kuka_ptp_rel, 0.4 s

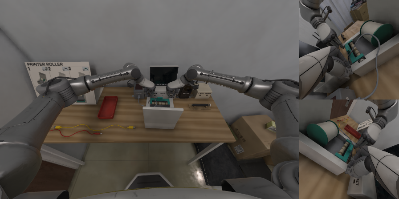R joints 59 59 -63 103 100 -54 -37, 621 -181 920, 0 0 -100, 10 99 0, 0, tips 18 46 134, 18 56 135, 7 48 67, -11 46 60. L joints 69 33 -67 89 95 -57 -35, 638 -28 919, 0 0 -100, 10 99 0, 0, tips 18 -46 134, 18 -56 136, 7 -48 68, -11 -47 60. Torso joints 756. Base. Head -3 48. Camera 138 -5 1452, 66 -3 -75, -5 -100 0

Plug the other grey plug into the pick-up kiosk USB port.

R: PTP_REL {A1 -0.12, A2 0.31, A3 -0.06, A4 0.83, A5 -0.38, A6 0.27, A7 0.59}
L: PTP_REL {A1 0.44, A2 0.61, A3 -0.97, A4 1.04, A5 0.21, A6 0.93, A7 0.65}
L: SET_thumb({thumb_x 0.0, thumb_y -2.0, thumb_z -2.0})
L: SET_index({index_x 1.0, index_y 3.0, index_z -2.0})
